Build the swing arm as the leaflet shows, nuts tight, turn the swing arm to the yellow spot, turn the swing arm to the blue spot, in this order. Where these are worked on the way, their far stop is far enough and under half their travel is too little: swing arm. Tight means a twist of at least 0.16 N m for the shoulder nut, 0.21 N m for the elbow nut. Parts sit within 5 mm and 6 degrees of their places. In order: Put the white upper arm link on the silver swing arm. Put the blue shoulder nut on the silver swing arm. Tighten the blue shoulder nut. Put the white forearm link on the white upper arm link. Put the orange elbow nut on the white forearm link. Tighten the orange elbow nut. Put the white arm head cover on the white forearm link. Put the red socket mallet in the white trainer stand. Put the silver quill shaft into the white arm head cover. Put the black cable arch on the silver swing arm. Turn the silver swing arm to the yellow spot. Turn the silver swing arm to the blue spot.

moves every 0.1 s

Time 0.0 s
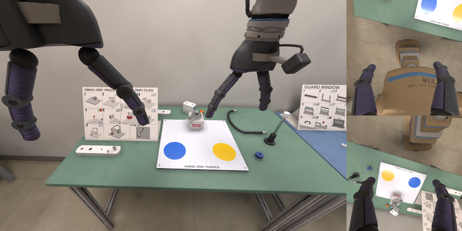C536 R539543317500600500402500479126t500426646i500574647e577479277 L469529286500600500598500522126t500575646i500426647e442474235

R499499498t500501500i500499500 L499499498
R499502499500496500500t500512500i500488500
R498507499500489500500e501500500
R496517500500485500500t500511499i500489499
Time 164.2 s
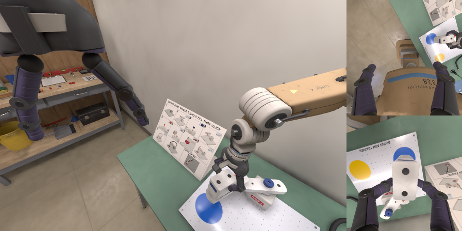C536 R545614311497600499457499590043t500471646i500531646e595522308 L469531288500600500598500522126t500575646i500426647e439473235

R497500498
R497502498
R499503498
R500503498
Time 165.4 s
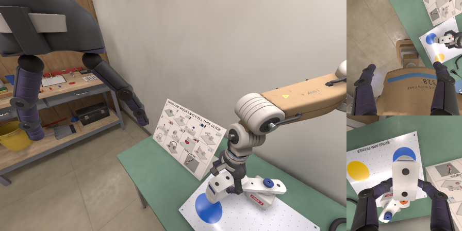C536 R544618311497600500457499590043t500471645i500531646e593524310 L469531288500600500598500522126t500575646i500426647e439473235

R499498499
hold
hold
R498499498
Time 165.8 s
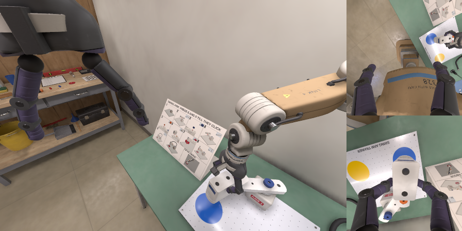C536 R544617311497600499457499590043t500471645i500531646e594524309 L469531288500600500598500522126t500575646i500426647e439473235

hold
hold
R499498499
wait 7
Rt500519494i500471491
Rt500508498i500487497
Rt500499500i500501500
Rt500497500i500503500
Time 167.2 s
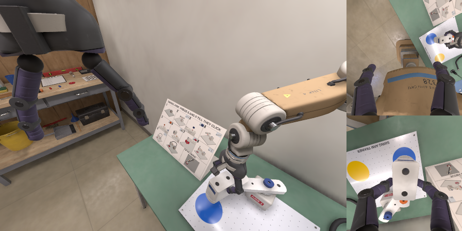C536 R544617311497600499457499590046t500469646i500532647e594524309 L469531288500600500598500522126t500575646i500426647e439473235

Rt500496500i500504500
Rt500486500i500513500
Rt500486500
Rt500490500i500508500
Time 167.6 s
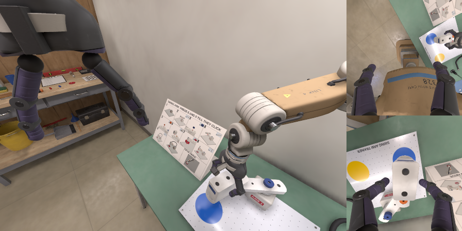C536 R544617311497600500457499590070t500456646i500543647e594524309 L469531288500600500598500522126t500575646i500426647e439473235

Rt500497500
hold
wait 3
R499492499
R498484499
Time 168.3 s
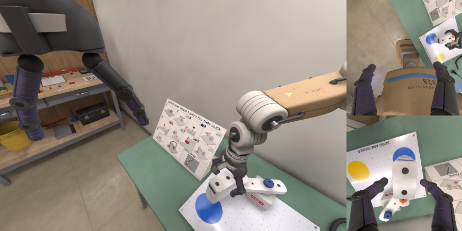C536 R544615311497600500457499590072t500455646i500544647e594523309 L469531288500600500598500522126t500575646i500426647e439473235

R498475497502496501500
R500468498505491501500
R511473508510482502500
R523483522515474503500
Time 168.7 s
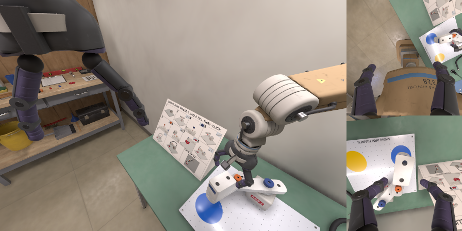C536 R547605314493599510441488580072t500455646i500544647e600517305 L469531288500600500598500522126t500575646i500426647e439473235

R532496532516473503500
R536507537515478503500
R538512537513483501500e541527472
R539512535511486500500
